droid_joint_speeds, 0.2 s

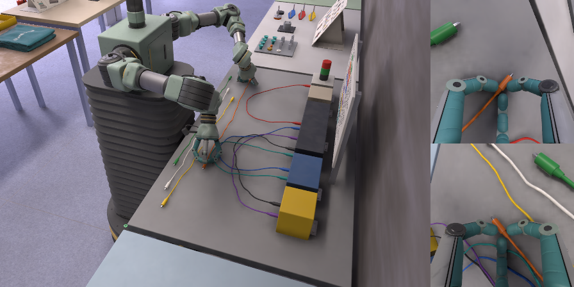R joints 99 21 -129 127 114 -114 41, 383 -234 8, 13 -57 -81, -18 79 -59, 18, tips 0 -17 133, 15 8 132, -14 7 132. L joints 86 64 -112 126 100 -127 15, 380 447 7, 7 58 -81, 10 80 59, 18, tips 0 17 133, 15 -7 132, -15 -7 132. Torso joints 350. Base. Camera 733 -1167 896, -25 74 -62, 95 32 1

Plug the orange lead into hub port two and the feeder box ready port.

[0.00, 0.00, 0.00, 0.00, 0.00, 0.00, 0.00, 0.90, 0.000, 0.020, 0.000, -0.016, -0.010, -0.002, 0.015, -0.010, -0.003, 0.00, 0.00, 0.00, 0.00, 0.00, 0.00, -0.01, 0.91, 0.000, -0.025, 0.000, -0.016, 0.005, 0.003, 0.019, 0.006, 0.002, 0.000, 0.000, 0.000, 0.00]
